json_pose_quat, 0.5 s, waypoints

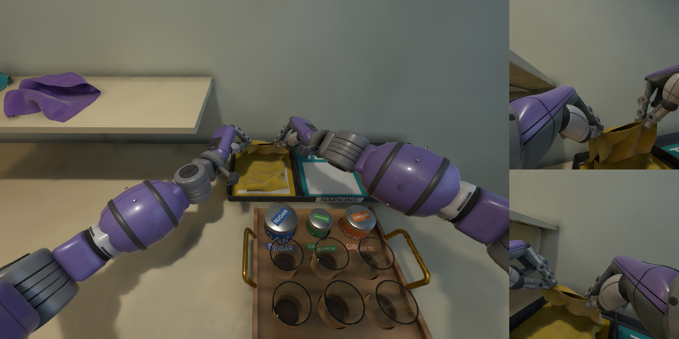R 660 -74 911, 37 48 -80, 89 5 44, 0, tips 15 40 125, 24 49 125, 7 51 127, -10 43 56. L 662 26 910, 61 -53 -59, -73 -9 -68, 0, tips 14 -43 124, 23 -48 125, 6 -50 126, -10 -43 56. Base. Head 0 46. Camera 173 0 1295, 70 0 -72, 0 -100 0
{"right": {"position": [0.660, -0.074, 0.911], "rotation": [0.015, -0.611, -0.724, -0.319], "gripper": 0.000, "thumb": [0.015, 0.040, 0.125], "index": [0.024, 0.049, 0.125], "middle": [0.007, 0.051, 0.127], "ring": [-0.010, 0.043, 0.056]}, "left": {"position": [0.662, 0.026, 0.910], "rotation": [0.064, -0.586, 0.670, -0.451], "gripper": 0.000, "thumb": [0.014, -0.043, 0.124], "index": [0.023, -0.048, 0.125], "middle": [0.006, -0.050, 0.126], "ring": [-0.010, -0.043, 0.056]}, "base": [0.000, 0.000, 0.000], "head": [0.001, 0.799]}

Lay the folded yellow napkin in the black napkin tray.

{"right": {"position": [0.615, -0.073, 0.873], "rotation": [0.076, -0.644, -0.714, -0.263], "thumb": [0.019, 0.075, 0.109], "index": [0.019, 0.032, 0.118], "middle": [0.004, 0.034, 0.116], "ring": [-0.010, 0.042, 0.056]}, "left": {"position": [0.616, 0.027, 0.872], "rotation": [-0.049, -0.555, 0.724, -0.406], "thumb": [0.019, -0.074, 0.108], "index": [0.018, -0.032, 0.117], "middle": [0.004, -0.034, 0.116]}}
